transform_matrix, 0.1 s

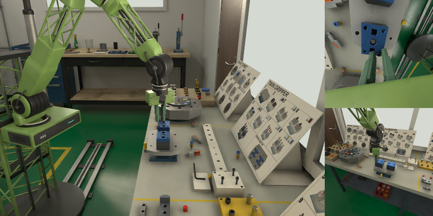R 784 22 109, 0 0 -100, -72 -69 0, 15. Camera 1154 -875 535, -35 87 -35, 93 37 0
matrix: 0.691 -0.722 0.001 0.784 -0.722 -0.691 0.003 0.022 -0.002 -0.003 -1.000 0.109; gripper: 0.015

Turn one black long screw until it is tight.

matrix: 0.895 -0.446 -0.001 0.784 -0.446 -0.895 0.003 0.021 -0.002 -0.003 -1.000 0.109
